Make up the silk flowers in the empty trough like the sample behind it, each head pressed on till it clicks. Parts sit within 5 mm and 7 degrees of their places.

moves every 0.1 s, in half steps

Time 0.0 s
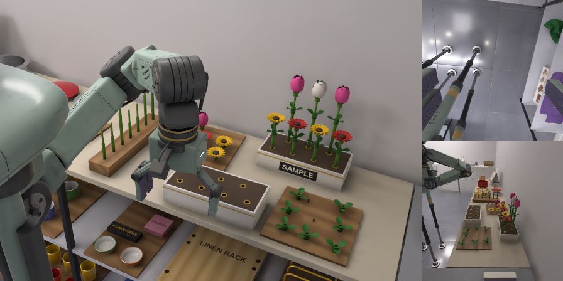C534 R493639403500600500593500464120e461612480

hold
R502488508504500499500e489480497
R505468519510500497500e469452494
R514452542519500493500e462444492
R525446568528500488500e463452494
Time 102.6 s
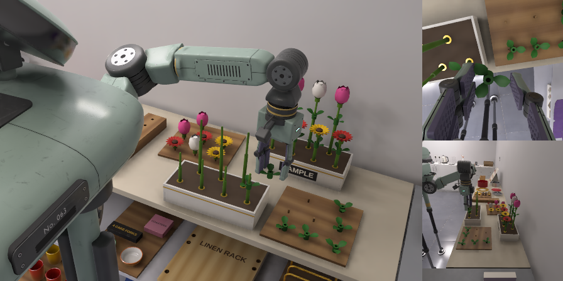C534 R542656456500600501582500442044e459613488

R402482536498474501500e397490510
R415490545497478503500
R426498548499484502500
R452510534501490502500
R474520520
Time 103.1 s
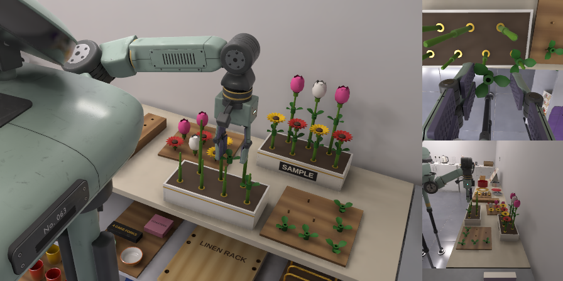C534 R520654466500600500591500458044e436614490

R492516508
R499506502
hold
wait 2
R500502500
R500506500
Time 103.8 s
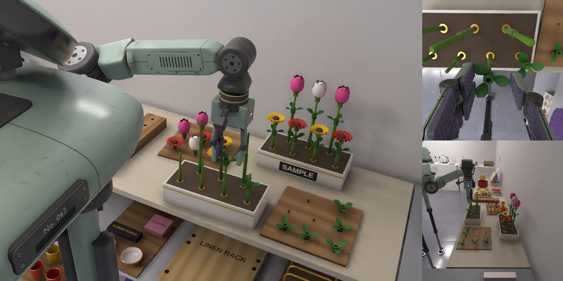C534 R519656467500600500591500458044e435615490

R500508500
R501510502
R500510500
R500510500
hold
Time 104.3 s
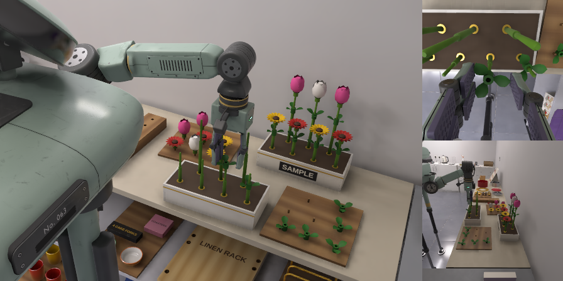C534 R519659467499600500591501458044e434616490

hold
hold
R500524500
R500546500
R500544500498500501500
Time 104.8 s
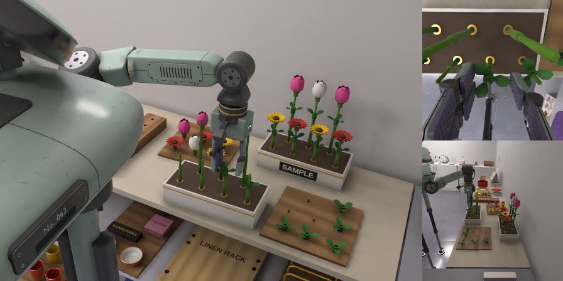C534 R519665467499600500591501458044e434619491

R500530500
R500518500
R500510500500500500510
R500504500500500500508
hold
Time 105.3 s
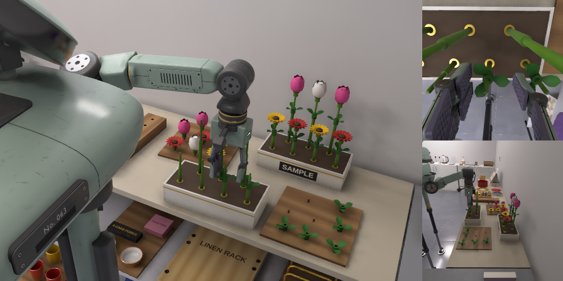C534 R520669467499600499591500458052e434621492

hold
hold
R500496500
R500488500
R500470500
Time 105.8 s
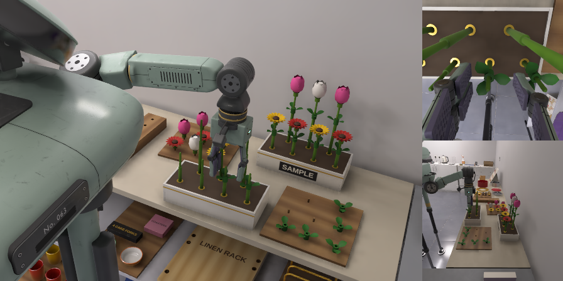C534 R519667467499600499591500458052e434621492

R504452499
R519438495500502500500
R541438490
R568462483500504500500
R589498477
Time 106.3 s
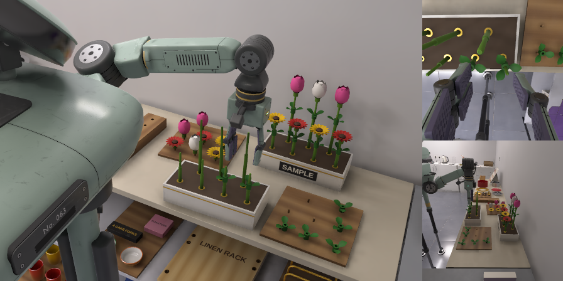C534 R531654464499600499590500456052e444614490

R601522474500504500500
R603534475501504498500
R605538474501504498500
R605540474501504498500
R603540473501506498500
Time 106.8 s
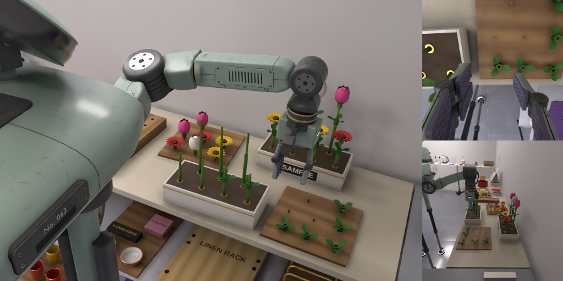C534 R559663457499600500588501453052e471616485

R604540473
R601540476499504498500
R601544476499504498500
R595554477501504498500
R581562479501504498500
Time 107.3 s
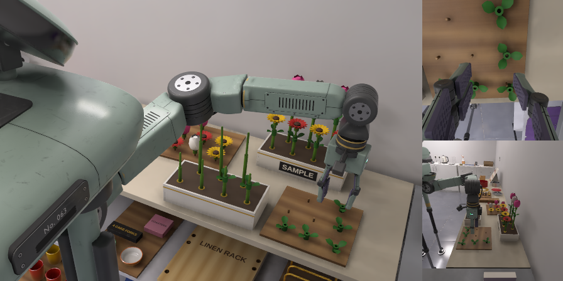C534 R585675451499600499586501449052e496623473

R554560487
R526550495
R508528500
hold
hold
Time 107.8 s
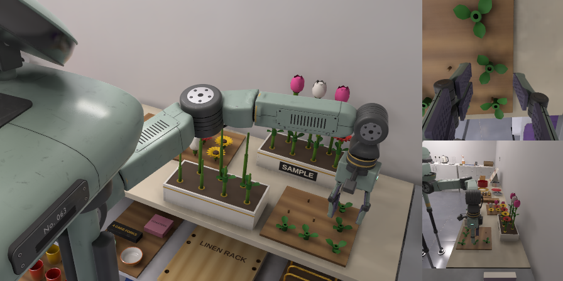C534 R591683449500600500586500449052e503629469

R501518502500494500500
R502534501500488500500
R502538501500490500500
R502530499
R500520500
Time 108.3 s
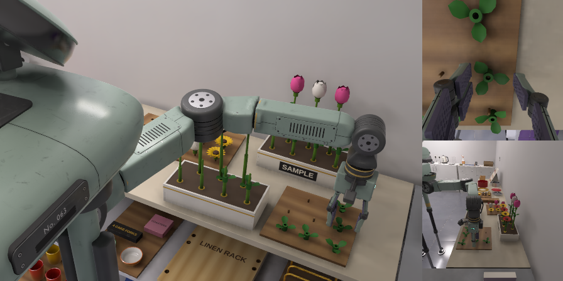C534 R591691450500600500589500454052e503632470

R500510500
R500504500
R500502500500500500488
hold
hold
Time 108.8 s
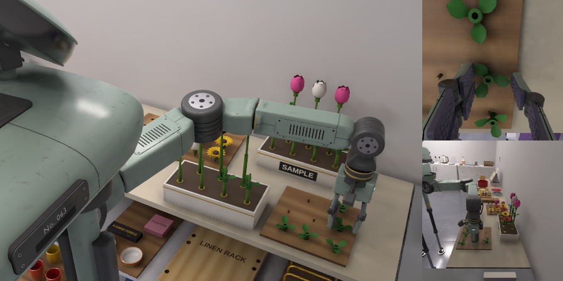C534 R591692450500600500589500454044e503633470

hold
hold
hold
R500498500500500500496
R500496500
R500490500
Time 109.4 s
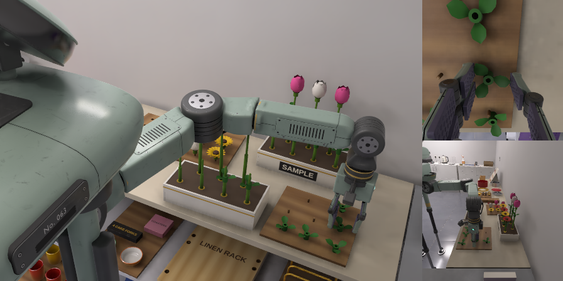C534 R591691450500600500589500454044e503633470

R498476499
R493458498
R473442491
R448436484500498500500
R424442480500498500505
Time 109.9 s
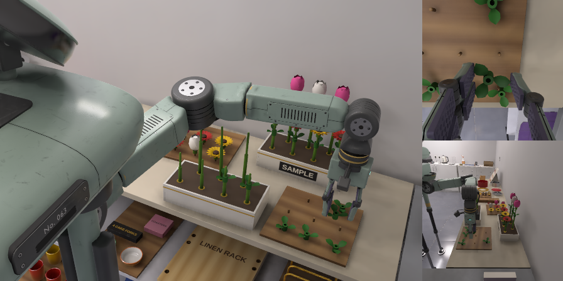C534 R583678447501600500589499455045e498626473

R409454480
R403464482499498502500
R400468485
R395470490e420470533
R398472500
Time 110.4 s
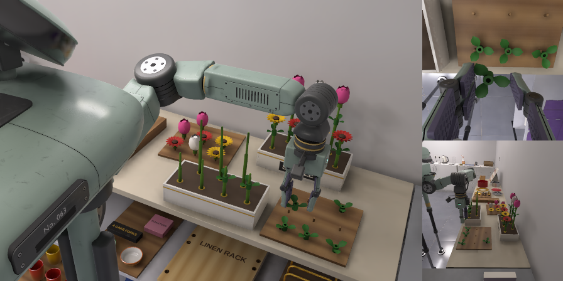C534 R556668443501600500590499456044e478617483

R399472510499498502500
R398470521
R405468531
R406470543499498502500
R411472554
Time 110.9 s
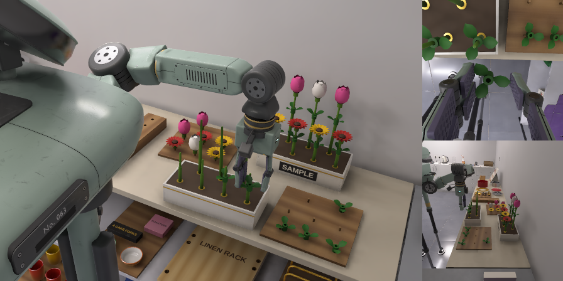C534 R530660451501600500590499457044e452614489

R416472561
R421472566
R423476572501498502500
R431482572
R441490564e428500487
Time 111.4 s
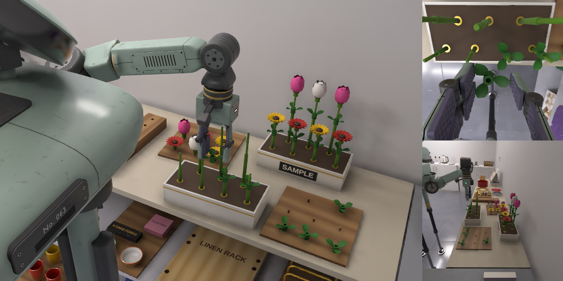C534 R510654468500600500591500458044e427618490

R459504547e444490485
R480514524e468488488
R494512508e488494495
Re495498497
hold
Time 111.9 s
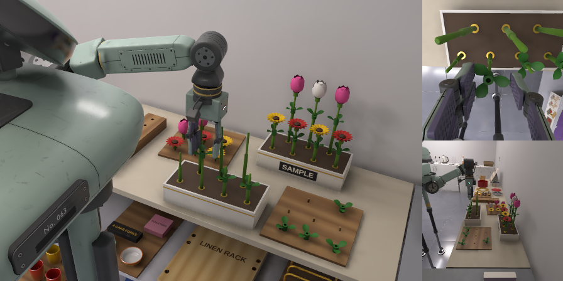C534 R505656473500600500591500458044e419616487

R500500500
hold
R501502502498500501500
R501504502
R502506501498500501500
R502508499
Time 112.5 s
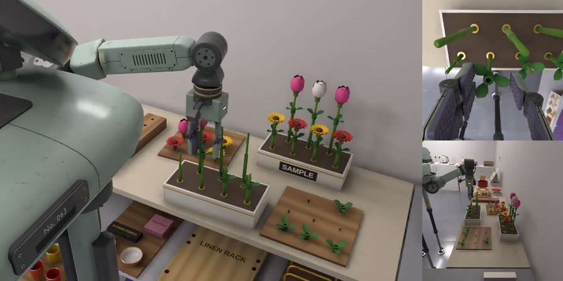C534 R505657474500600499591500458044e419617488

R500510500
R498512501
hold
R500502500
hold
hold
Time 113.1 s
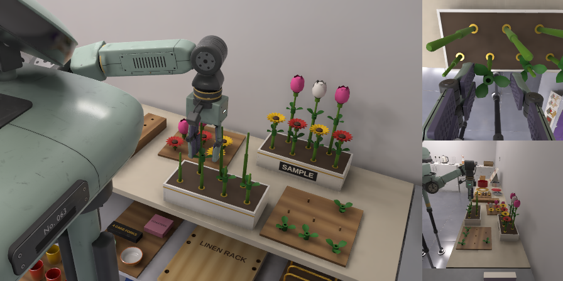C534 R505659474500600499591500458044e419618488

R500524500
R500548500
R500546500
R500530500
R499518498
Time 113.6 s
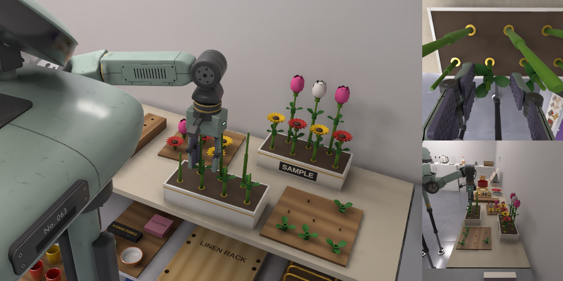C534 R505668474499600499591500458044e418622489

R500510500500500500510
R500504500500500500508
R500500500
hold
hold
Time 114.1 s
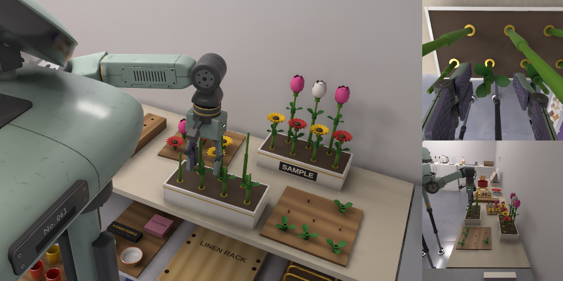C534 R505669474499600499591500458052e418623489

R500496500
R500490500
R502472499
R505452496500498500500
R517440485500492500500
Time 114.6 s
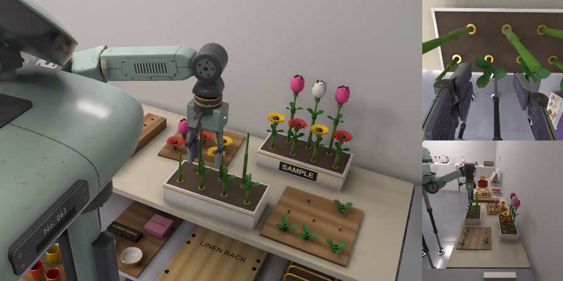C534 R506661473500600499591500459052e419620489

R531442468500486500500
R552468450500480500500
R571498436500474500500
R580522432500472500500e592482503
R581534433500472500500e600504507
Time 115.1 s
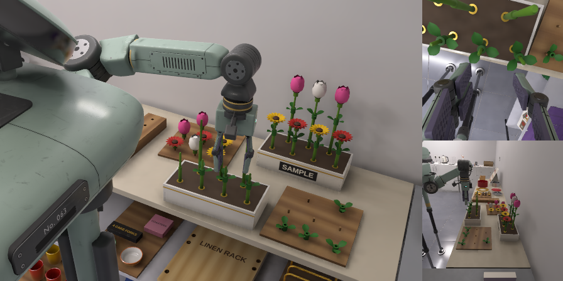C534 R523658458499600499598501480052e437610488

R584540439499472498500e602512502
R588542442499472498500e608530501
R589542448501472498500e606528493
R593542453501472498500
R596542456499470498500
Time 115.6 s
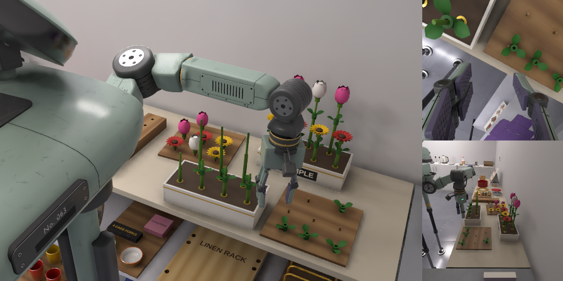C534 R548669443499600500600501506052e466614486

R595540463499472498500
R601542467499472498500
R602542471502472499500
R601542476501474498500
R596538481501478498500
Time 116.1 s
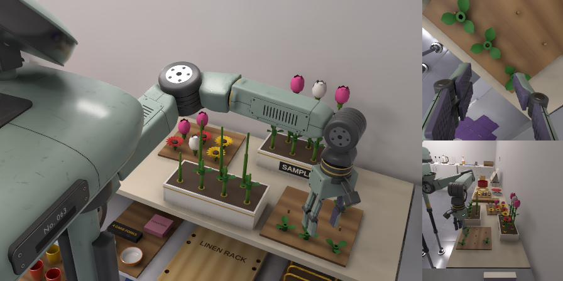C534 R575680435499600500595501531052e491619475

R573530488499488498500
R552522492499494498500
R527512499501498498500
hold
hold
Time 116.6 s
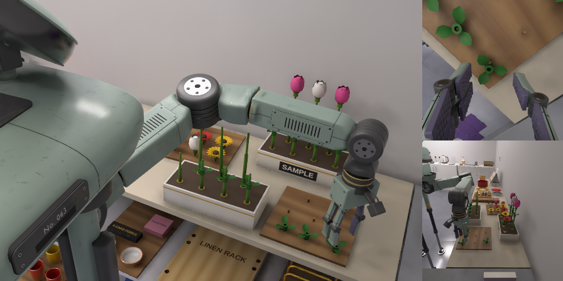C534 R584684434500600500593500536052e501623469

hold
hold
hold
R500520500
R500540500
R500538500
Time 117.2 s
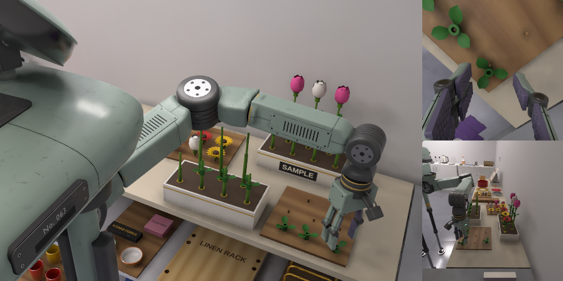C534 R584688434500600500594500535052e501625470

R500526500
R500514500
R500508500
hold
hold
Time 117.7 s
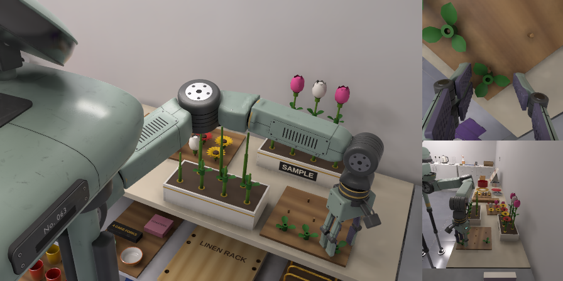C534 R584692434500600500594500535052e501626470

R500500500500500500488
hold
hold
hold
hold
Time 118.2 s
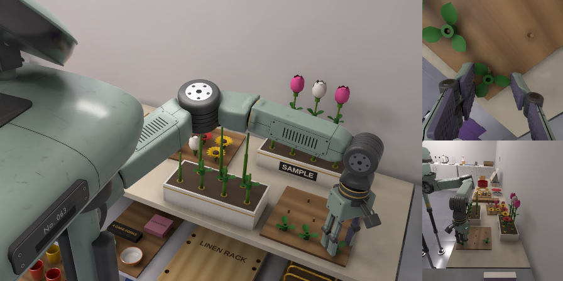C534 R584692434500600500594500535044e501626470

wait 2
R500498500
R500492500
R500476500
R496456501500502500500
R482434503500506500500
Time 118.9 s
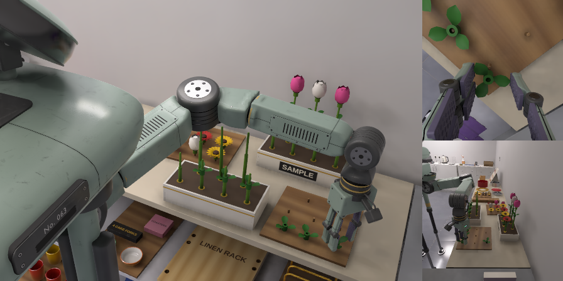C534 R584687434500600500594500535044e501624470

R465420508500512500500
R442426514500518500500
R420438518499522502500
R407456524499522502500
R402468528499524502500
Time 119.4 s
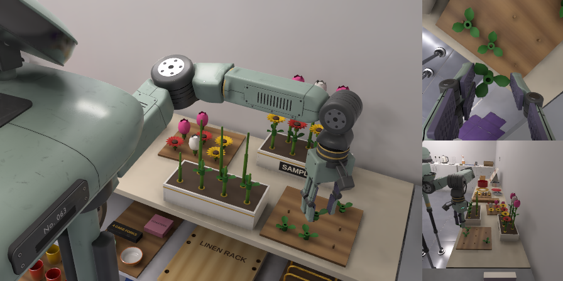C534 R567669438501600500598499519044e485614478

R400476530501524502500
R401480532501524502500
R402480536499524502500
R403482540499524502500
R406482543499522502500
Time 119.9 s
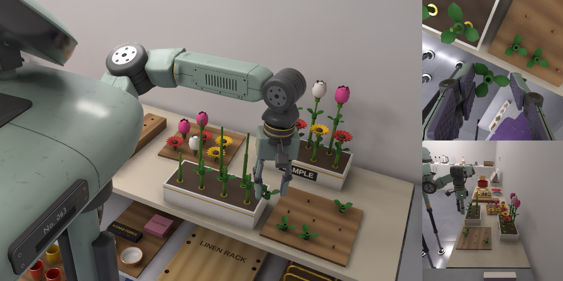C534 R540663447501600500600499497044e460613487

R407480547499522502500
R408480551499524502500
R409482555501524502500
R414482557501524502500e405518502
R416480561501524502500e397496488
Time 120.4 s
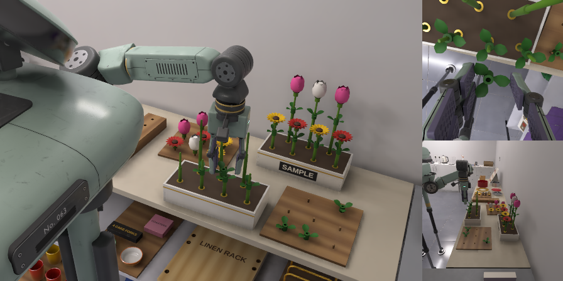C534 R515657461501600500597499475044e433618491

R418482563499522502500e399494481
R419484565499520502500e401488472
R426490562501516502500e414500475
R433496558501512502500e423498472
R457508539500506500500e447490473
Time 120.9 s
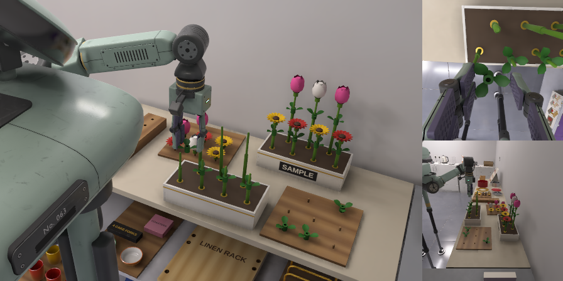C534 R494654477500600499591500459044e408617484

R479516521e470492483
R491514507
hold
hold
hold
R501500502
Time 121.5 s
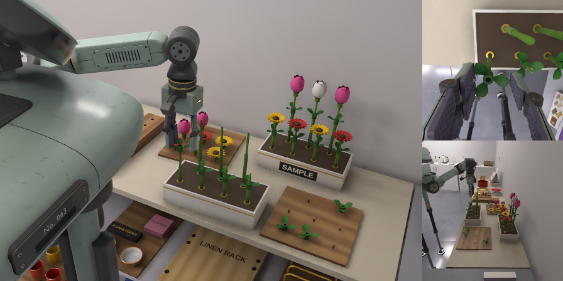C534 R491656480500600500591500458044e403616482

R501502502
R500504500501500498500
R500508500
R500510500
R500510500
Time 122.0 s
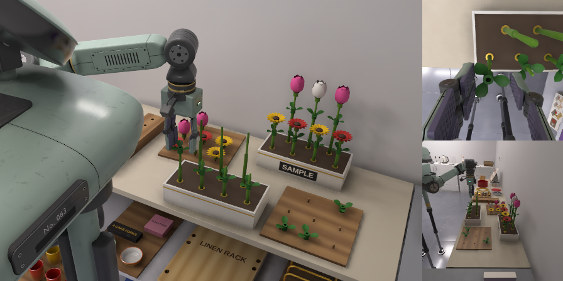C534 R491658480501600500591499458044e403617482

R500508500
hold
R500502500
hold
hold
R500524500
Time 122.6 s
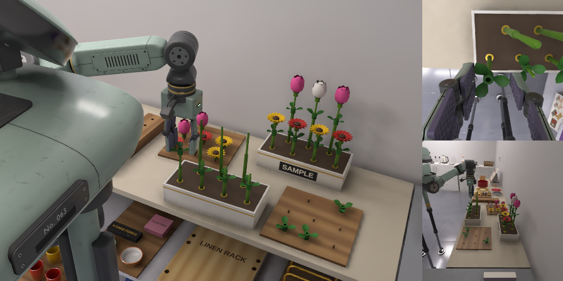C534 R491659480501600500591499458044e403618482

R500546500
R500546500
R500530500
R500518500
R500510500500500500510
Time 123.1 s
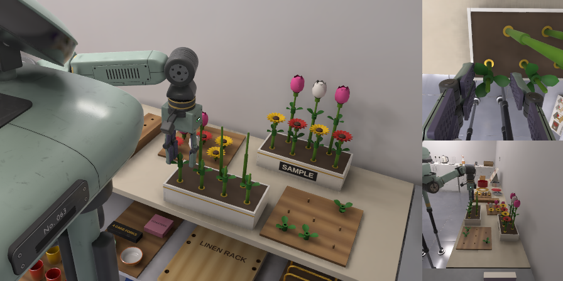C534 R491669480501600500591499458044e402622483

R500504500500500500508
R500500500
hold
hold
hold
hold
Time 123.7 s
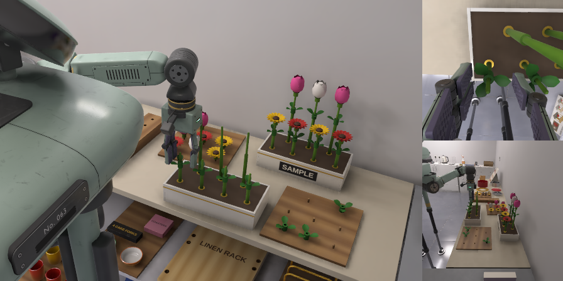C534 R491669480501600500591499458052e402623483

hold
hold
R500496500
R500492500
R499480502
R498470507500498500500
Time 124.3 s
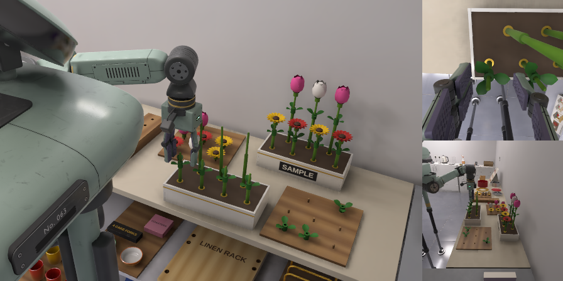C534 R491667480501600500591499458052e402622483

R491470527500490500500
R483478549498482501500
R477490567498474501500
R480502576500466500503
R489508578502464501500
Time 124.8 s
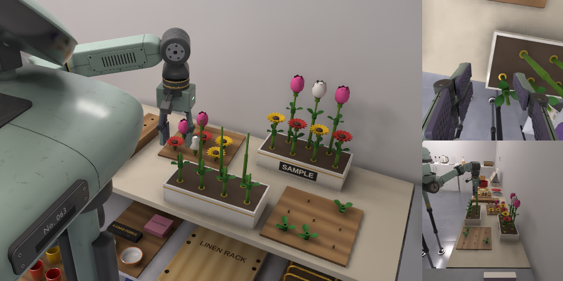C534 R487662494501600499597499476052e399621481

R498512580502462501506
R515514575500464500500
R534514569500464500503
R553512556502464501500
R566512544502464501500
